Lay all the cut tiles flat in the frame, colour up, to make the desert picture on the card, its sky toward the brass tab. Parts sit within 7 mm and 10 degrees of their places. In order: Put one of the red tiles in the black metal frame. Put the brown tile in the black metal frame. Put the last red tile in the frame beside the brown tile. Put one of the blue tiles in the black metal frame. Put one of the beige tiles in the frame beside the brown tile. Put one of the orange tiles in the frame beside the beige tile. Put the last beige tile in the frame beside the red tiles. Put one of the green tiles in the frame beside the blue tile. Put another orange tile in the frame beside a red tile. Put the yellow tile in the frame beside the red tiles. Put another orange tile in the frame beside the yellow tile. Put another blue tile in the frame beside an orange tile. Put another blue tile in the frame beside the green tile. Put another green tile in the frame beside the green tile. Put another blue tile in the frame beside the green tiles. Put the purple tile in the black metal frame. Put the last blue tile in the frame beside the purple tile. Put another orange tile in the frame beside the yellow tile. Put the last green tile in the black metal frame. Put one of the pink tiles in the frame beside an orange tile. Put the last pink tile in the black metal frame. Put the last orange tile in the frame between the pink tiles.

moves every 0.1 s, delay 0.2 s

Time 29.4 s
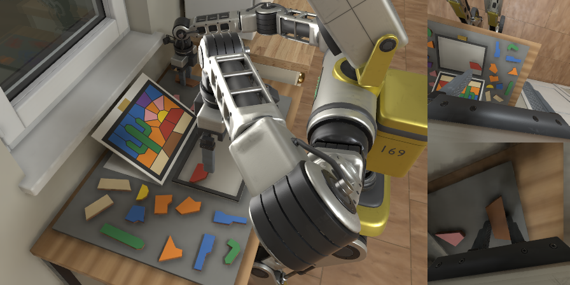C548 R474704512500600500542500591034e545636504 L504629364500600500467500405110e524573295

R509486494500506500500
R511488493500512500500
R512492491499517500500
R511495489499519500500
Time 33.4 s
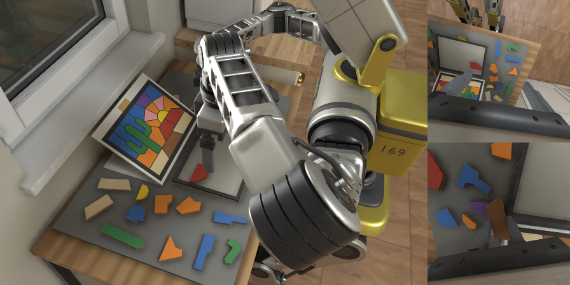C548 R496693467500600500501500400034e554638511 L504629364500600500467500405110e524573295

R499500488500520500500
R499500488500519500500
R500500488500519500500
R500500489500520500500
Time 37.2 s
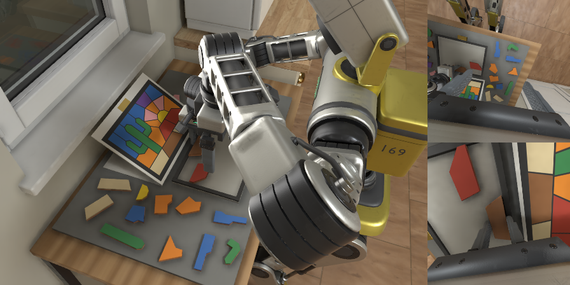C548 R491700428500600499406500533034e536654485 L504629364500600500467500405110e524572295

R500503500
R500502500
R500501499
hold
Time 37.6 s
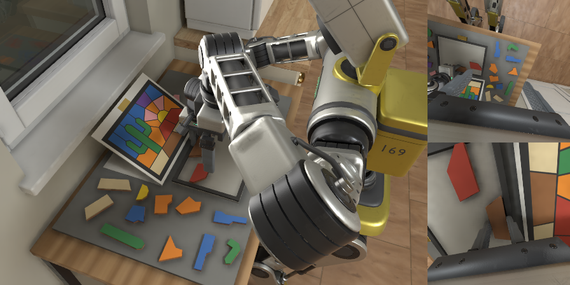C548 R491702428500600499406500533034e536654484 L504629364500600500467500405110e524572295

R500501500
hold
R499500501
hold
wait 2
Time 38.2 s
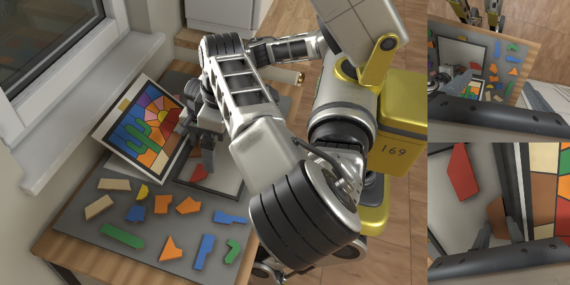C548 R491702428500600499406500533034e536654484 L505629364500600500467500405110e524572295

hold
hold
hold
R499501500
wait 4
R499501500499499500506
hold
R500501500500500500500
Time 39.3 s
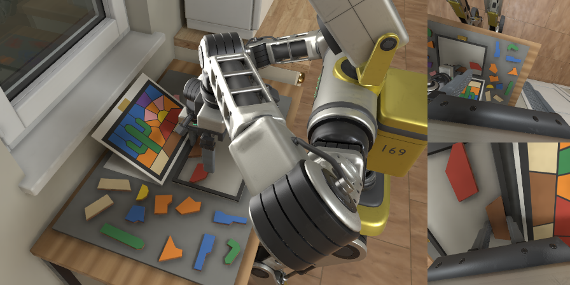C548 R490702429500600499406500533034e536654484 L505629364500600500467500405110e524572295

hold
hold
hold
hold
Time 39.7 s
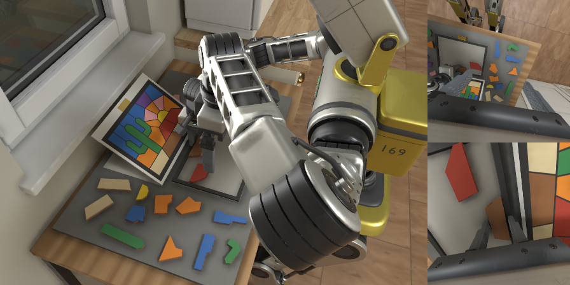C548 R490702429500600499406500533040e536654484 L504629364500600500467500405110e524572295

hold
R500494501
R502488503501500499500
R505486511501498500500
R510489519500496500500e508491520
R514492528500491500500
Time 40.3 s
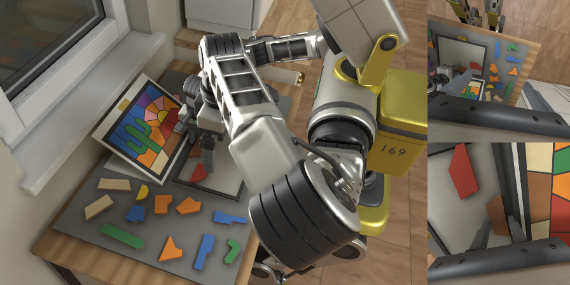C548 R491699430500600500405500532040e536653485 L504629364500600500467500405110e524572295

R516495533500486500505
R517496534500484500500
R518497534500483499500
R517499533500482499500
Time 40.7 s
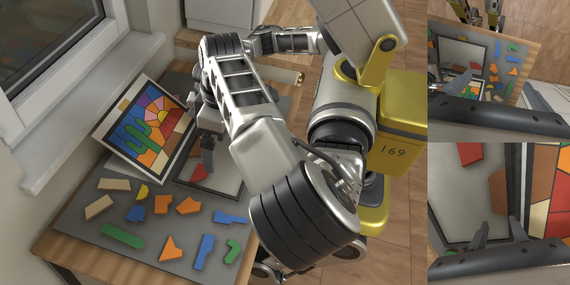C548 R497696442500600500402500517045e542650495 L504629364500600500467500405110e524573295

R516500531500482500500
R516500531500482500500
R515499531500482500505
R514499530500482500500
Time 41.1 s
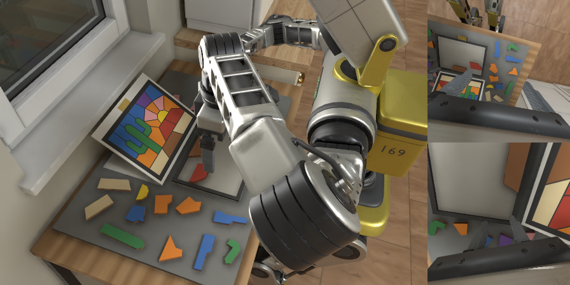C548 R504695456500600500400500491045e553647506 L504629364500600500467500405110e524573295

R514500529500482500500
R515501529500482500500
R516501530500482499500
R517502531500483499500
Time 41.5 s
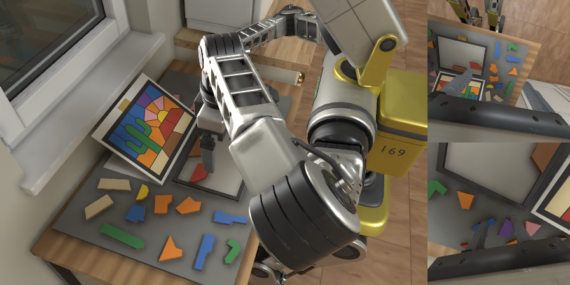C548 R510695469500600500406500465050e564643514 L504629364500600500467500405110e524573295

R517503532500483500505
R517504533500483500500
R517504533500483500500
R515505530501486500497
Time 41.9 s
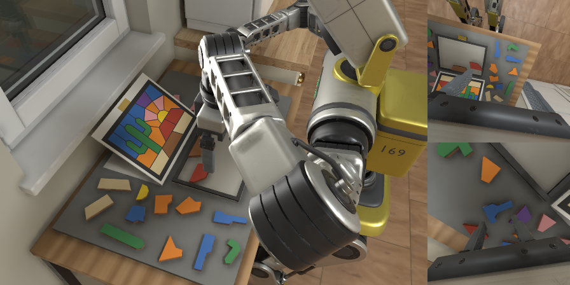C548 R517696483500600499419500442055e577638519 L504629364500600500467500405110e524573295

R513505525501490500500
R509506520500495500500
R506506515
R504506510
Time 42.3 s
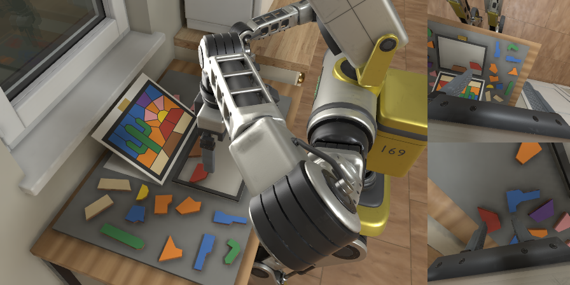C548 R523698495500600500431500428052e588634522 L504629364500600500467500405110e524573295

R504505505
R502503502
hold
hold
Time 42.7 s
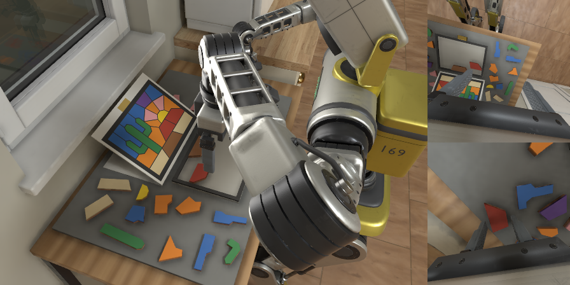C548 R525700498500600500431500428052e592633522 L504629364500600500467500405110e524573295

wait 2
R500502500
R501503500
R501505500
R501505500
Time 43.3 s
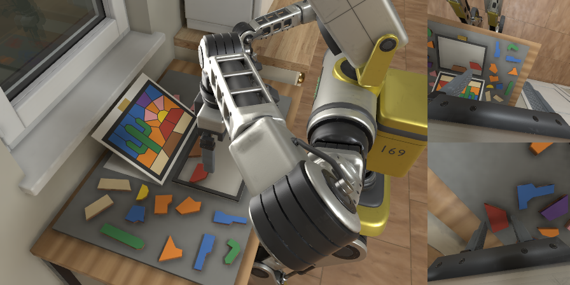C548 R525701499500600500431500428052e592633522 L504629364500600500467500405110e524573295

R500505500
R500505500
R500504500
R500502500
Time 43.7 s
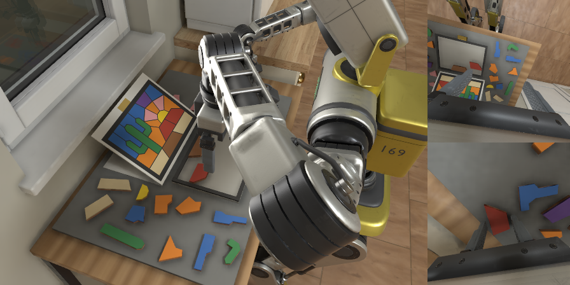C548 R525703499500600500431500428052e592634522 L504629364500600500467500405110e524573295

R500501500
R500501500
hold
R500500500500500500497
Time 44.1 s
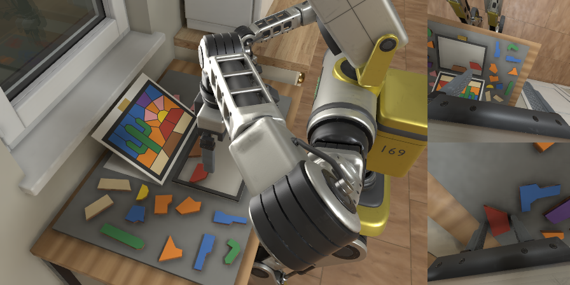C548 R525704499500600500431500428052e592634522 L504629364500600500467500405110e524573295

hold
R500500500500500500497
hold
R500500500500500500497
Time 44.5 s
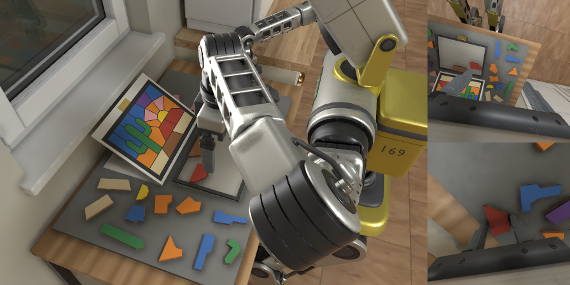C548 R525704499500600500431500428046e592634522 L504629364500600500467500405110e524573295

hold
R500500500500500500497
hold
R500500500500500500497
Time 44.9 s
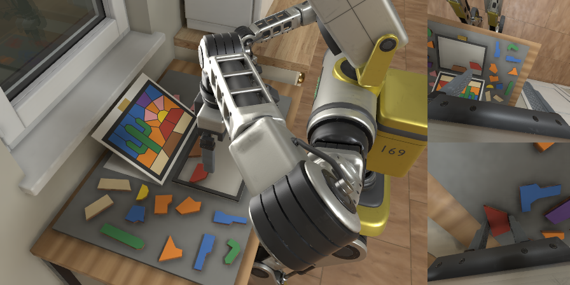C548 R525704499500600500431500428041e592634522 L504629364500600500467500405110e524573295

hold
hold
R500500500500500500497
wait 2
R500493500501500500500
R499486499
R495484491500499500500
R493486482500496500500
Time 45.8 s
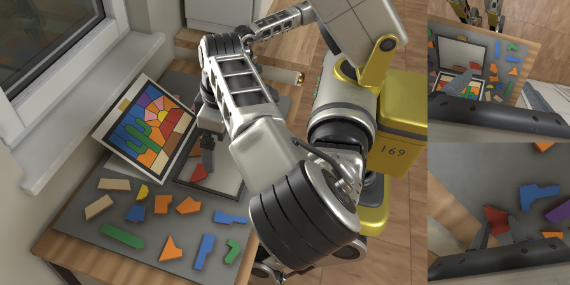C548 R525702499500600501431501428040e592634522 L504629364500600500467500405110e524573295

R490489475500490500500
R489492474500485500500e479503498
R490494473500482500500
R491496473500481500500
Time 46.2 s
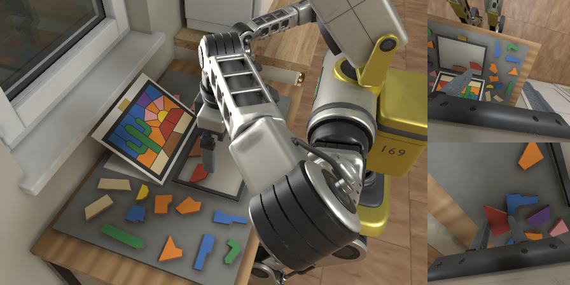C548 R522697490500600501439501421040e588635522 L504629364500600500467500405110e524573295

R492498473500480499500
R492498475500480499500
R492498476500480500500
R492498477499481500500
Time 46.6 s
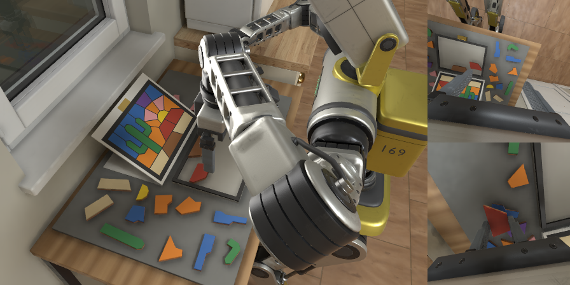C548 R518695479501600501464501407040e578637520 L504629364500600500467500405110e524573295

R492498477499481500500
R492499478500480500500
R492500478500480500500
R492500478500481500500
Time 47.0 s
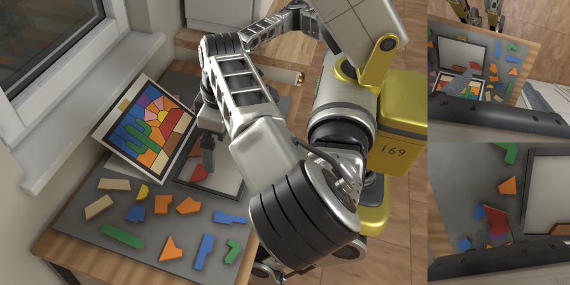C548 R515694469501600500492500400040e569639517 L504629364500600500467500405110e524573295

R492500478500481500500
R492499478500480500500
R492499478500480500500
R492499478500481500500
